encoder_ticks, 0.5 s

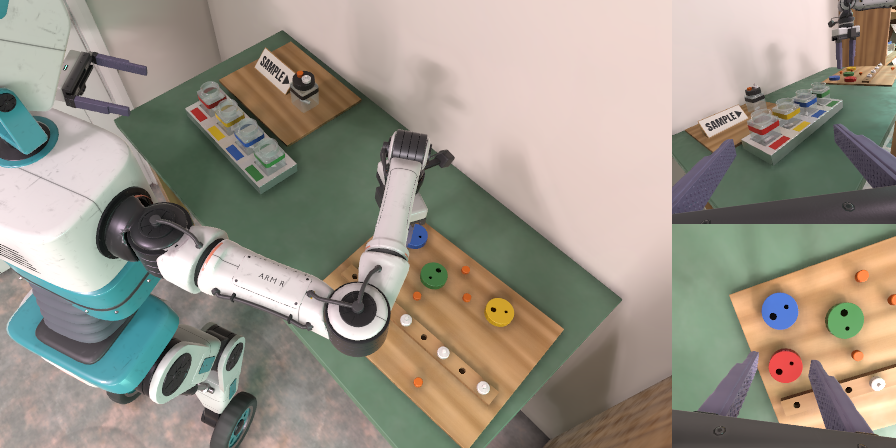R joints 89 92 -86 104 -89 93 -122, 354 -510 87, 0 0 -100, -73 -69 0, 66. L joints 39 81 -63 106 -10 44 -107, 444 202 118, 33 -92 -21, -94 -33 0, 128. Torso joints 354. Base. Camera -199 -640 996, 48 23 -84, 43 -90 0
3063,3099,1069,3231,1036,3108,662,66,2488,2966,1336,3253,1930,2544,832,128,354,0,0,2048

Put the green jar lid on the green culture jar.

3050,3131,1060,3058,1026,3086,355,69,2492,2970,1338,3257,1928,2543,840,128,350,0,0,2048
